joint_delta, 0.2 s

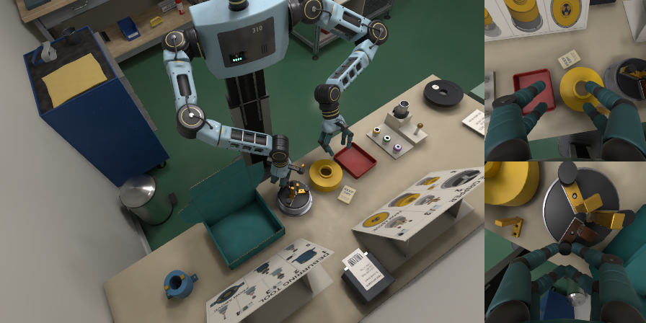R joints 71 12 -104 77 -105 68 -68, 453 -11 101, 0 1 -100, 74 -67 -1, 13, tips 18 -15 130, 19 15 130, -19 5 127, -19 -5 127. L joints 26 60 -57 128 -156 76 -19, 435 224 171, 49 5 -87, 12 -99 1, 56, tips 19 36 131, 19 -36 131, -19 -36 131, -19 36 131. Torso joints 905. Base. Camera 997 -176 1138, -55 3 -84, 27 95 -15

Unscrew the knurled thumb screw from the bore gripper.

R514496484482521489182487t500519492i500474486m500485491r500515491 L501499500499500501500500t500500500i500500500m500500500r500500500 B500500500
